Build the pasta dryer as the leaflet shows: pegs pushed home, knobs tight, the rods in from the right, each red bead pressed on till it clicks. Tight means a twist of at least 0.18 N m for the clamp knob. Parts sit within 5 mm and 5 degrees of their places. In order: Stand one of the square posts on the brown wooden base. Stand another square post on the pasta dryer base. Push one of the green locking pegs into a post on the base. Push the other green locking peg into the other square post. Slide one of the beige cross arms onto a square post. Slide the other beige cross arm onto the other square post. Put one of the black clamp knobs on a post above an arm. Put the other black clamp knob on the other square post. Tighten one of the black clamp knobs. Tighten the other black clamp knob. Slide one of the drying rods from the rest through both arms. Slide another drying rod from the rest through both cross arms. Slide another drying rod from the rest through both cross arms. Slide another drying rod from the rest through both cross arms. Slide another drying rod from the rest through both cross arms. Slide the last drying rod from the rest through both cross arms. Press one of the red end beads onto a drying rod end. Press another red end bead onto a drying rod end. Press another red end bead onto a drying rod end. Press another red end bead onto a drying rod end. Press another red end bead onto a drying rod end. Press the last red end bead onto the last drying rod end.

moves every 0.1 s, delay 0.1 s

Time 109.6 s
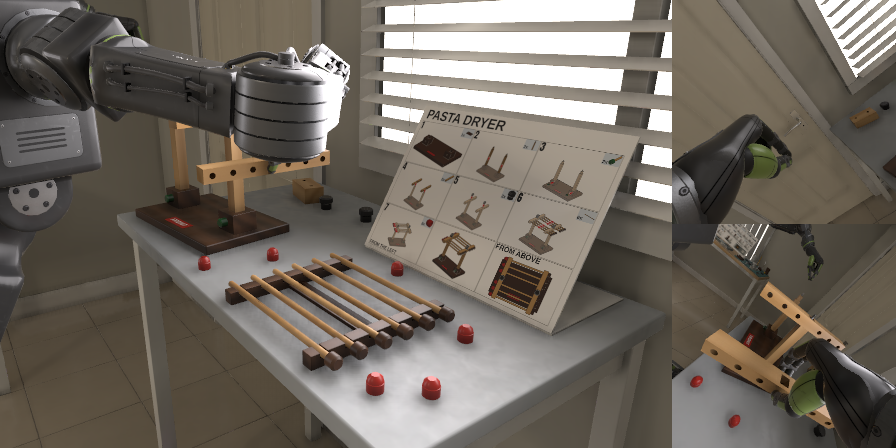C519 R467547490482596524443471576023t515527624i523565625m507565625r490542557l478541552e489520389 L381515600537591521422542454000t514455624i517447625m506455563r490457556l478458551e278506551

R477451517500499501500e515508536
R474454520500498500500e517505544
R472457523501498500500
R470459524
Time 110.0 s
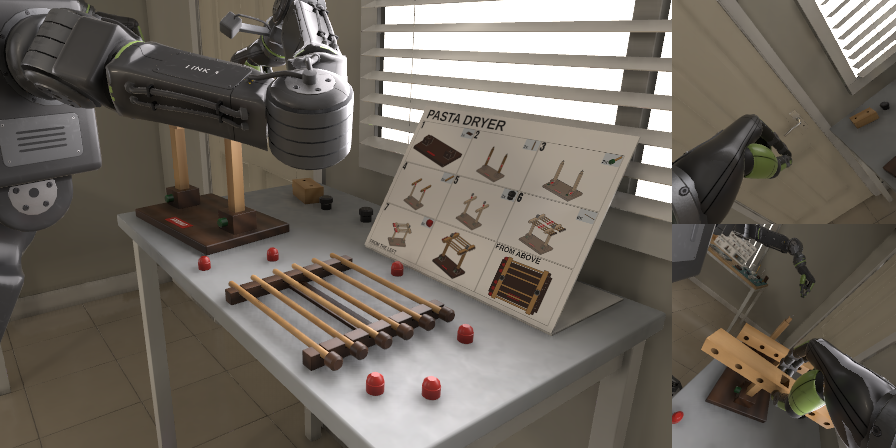C519 R456527498482596523441471575023t515527624i523565625m506565625r490542556l478541551e496522408 L381515600537591521422542454000t514455624i517447625m506455563r490457556l478458551e278506551

R468461526500499501500
R466464528500498501500
R465469531501498500500
R464475534501498500500
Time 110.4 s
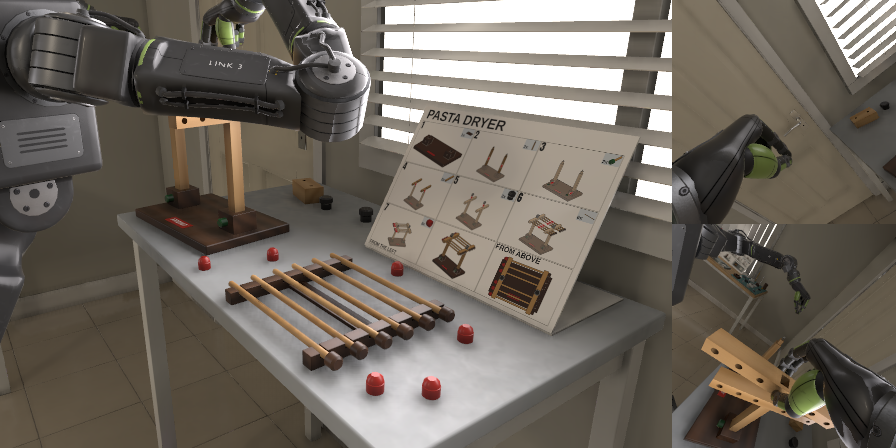C519 R442511510481596522439471573023t515527624i523565625m506565625r490542556l478541551e499516435 L381515601537591521422542454000t514455624i517447625m506455563r490457556l478458551e278506551

R465482537
R466490540501499500500
R469499542501498500500e484492546
R471508543501498501500e482496541
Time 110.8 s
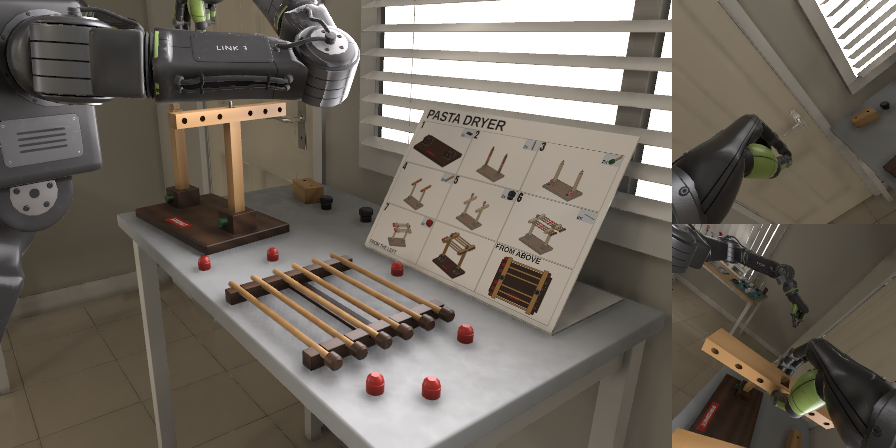C519 R427505528481596521437471572023t515527624i523565625m506565625r490542556l478541551e493509458 L380515601537591521422542454000t514455624i517447625m506455563r490457556l478458551e278506551

R474514544
R476519544501499500500
R478522542501498500500
R479524539
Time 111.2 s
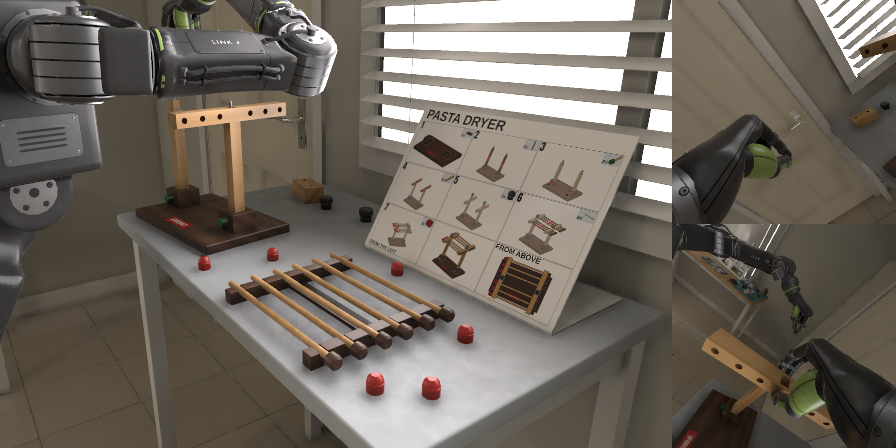C519 R415512547480596521435471570023t515527624i523565625m506565625r490542556l478541551e484511474 L380515601537591521422542454000t514455624i517447625m506455563r490457556l478458551e278506551

R485524529
R493523515
R499516504
hold
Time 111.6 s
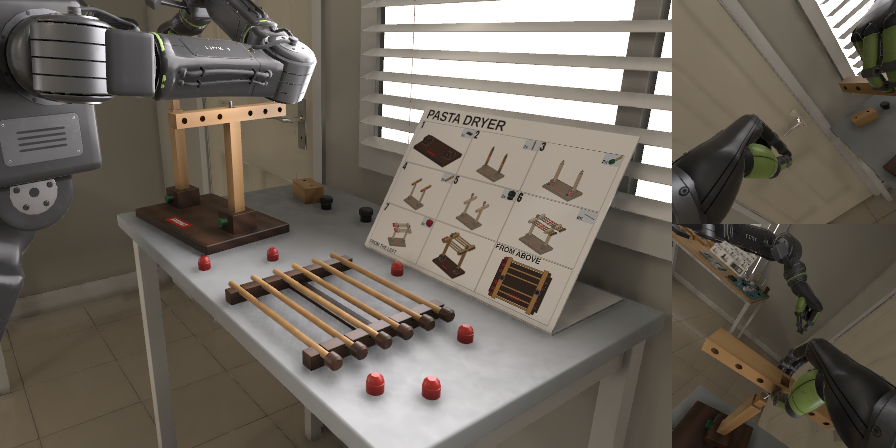C519 R409522558480596521434471570023t515527624i523565625m506565625r490542556l478541551e479516479 L380516601537591521422542454000t514455624i517447625m506455563r490457556l478458551e278506551

hold
R501499498
hold
hold
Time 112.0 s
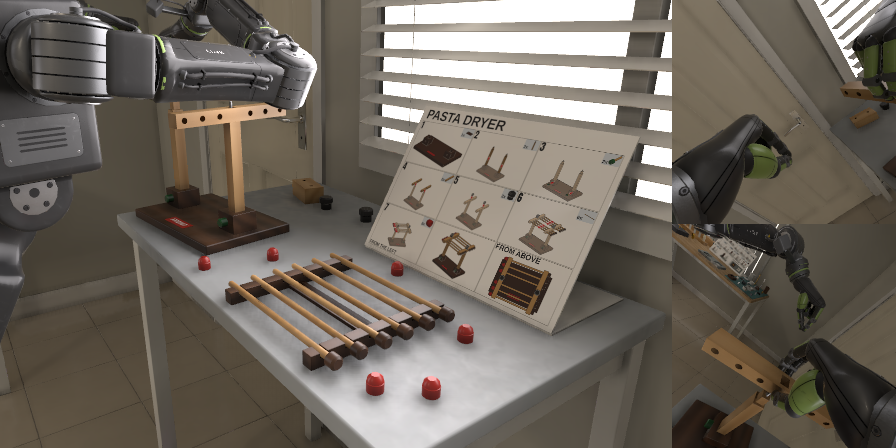C519 R409523558480596521435470570023t515527624i523565625m506565625r490542556l478541551e479516479 L380515601537591521422542455000t514455624i517447625m506455563r490457556l478458551e278506551

hold
hold
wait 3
R500499497
hold
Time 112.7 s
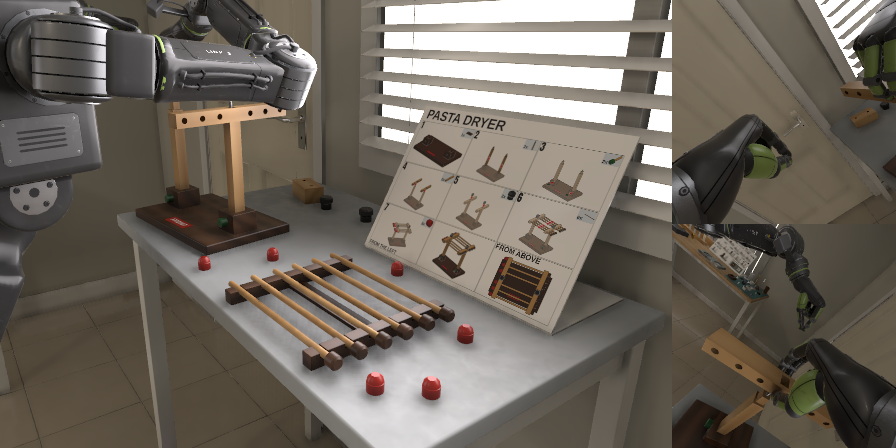C519 R409523558480596521435470570023t515527624i523565625m506565625r490542556l478541551e479516479 L380515601537591521422542454000t514455624i517447625m506455563r490457556l478458551e278506551

R501498498
hold
hold
R499499498499499498500t501522493r500501499
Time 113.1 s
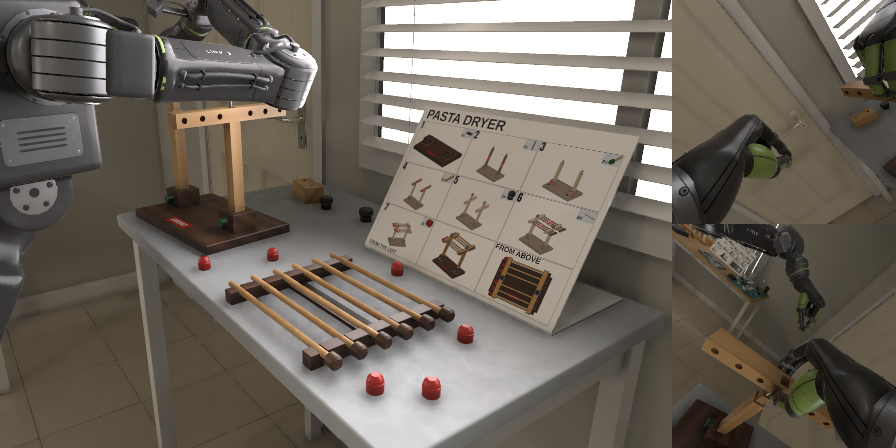C519 R410523558480596521435470570023t515527624i523565625m506565625r490542556l478541551e480516478 L380515601537591521422542454000t514455624i517447625m506455563r490457556l478458551e278506551

R499499498498498495500
R499499499498498495500
R499500499498498496500
hold
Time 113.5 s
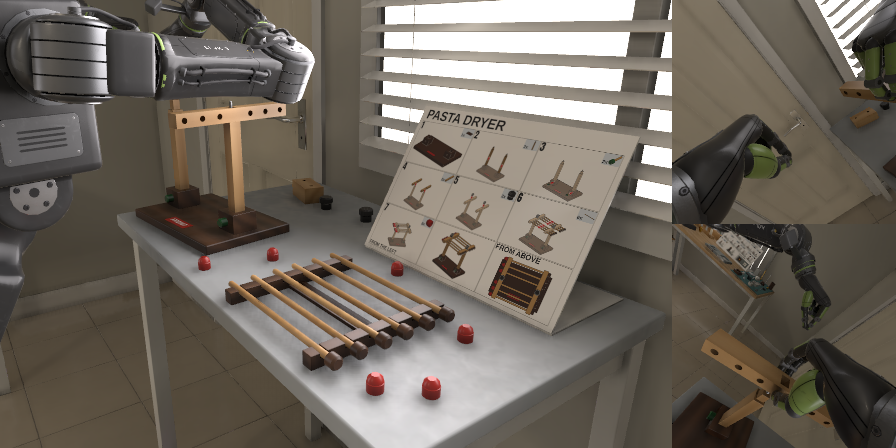C519 R409523558485597518431477568023t515527624i523565625m506565625r490543556l478541551e478513481 L380515601537591521422542454000t514455624i517447625m506455563r490457556l478458551e278506551

hold
R501499498500500499500
hold
R500498498500500500500
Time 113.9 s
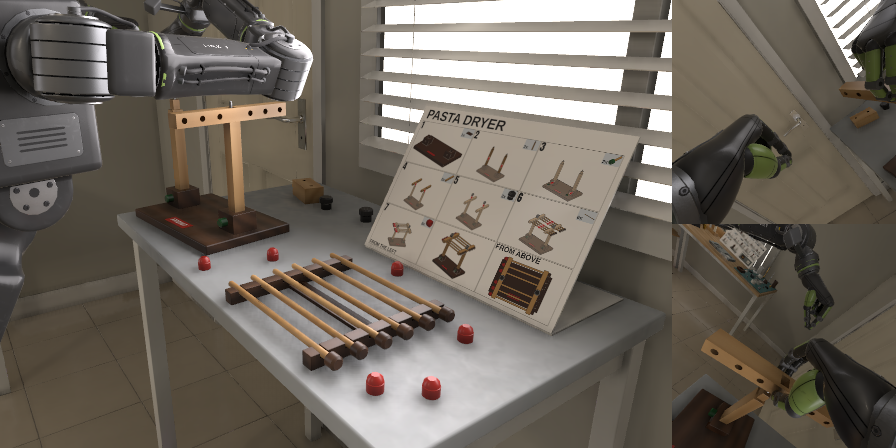C519 R410523558487598517430478568023t515527624i523565625m506565625r490543556l478541551e478513481 L380515601537591521422542454000t514455624i517447625m506455563r490457556l478458551e278506551

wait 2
R500499498
R500500498
R500503498
R500507498
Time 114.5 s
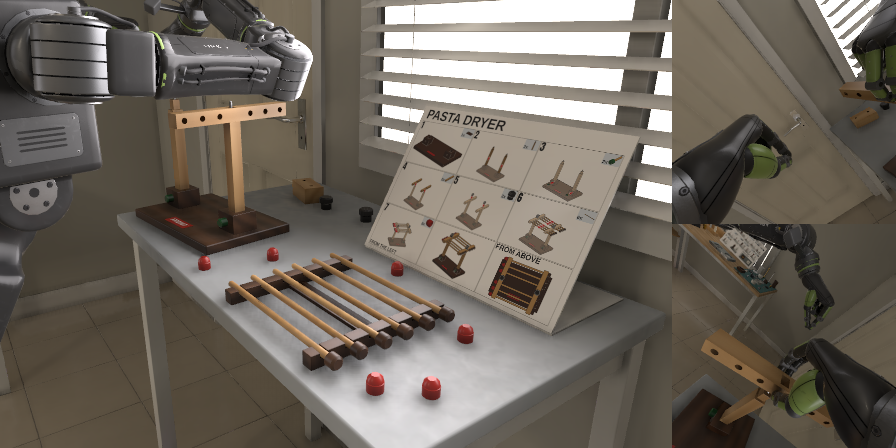C519 R409524558486598517430478568023t515527624i523565625m506565625r490543556l478541551e478513481 L380515601537591521422542454000t514455624i517447625m506455563r490457556l478458551e278506551

R500509498
R499508498
R499506498
R500504498
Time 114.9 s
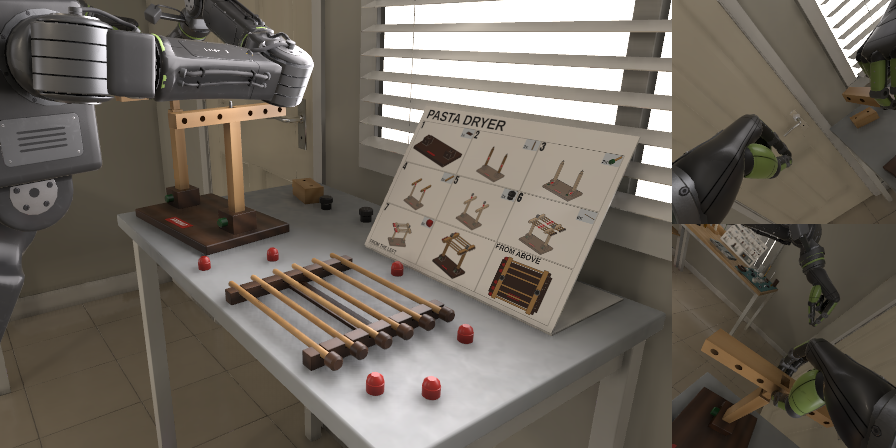C519 R409528558486598517430478568023t515527624i523565625m506565625r490543556l478541551e478516480 L380515601537591521422542454000t514455624i517447625m506455563r490457556l478458551e278506551

R500504498
R500504498
R500503498
hold
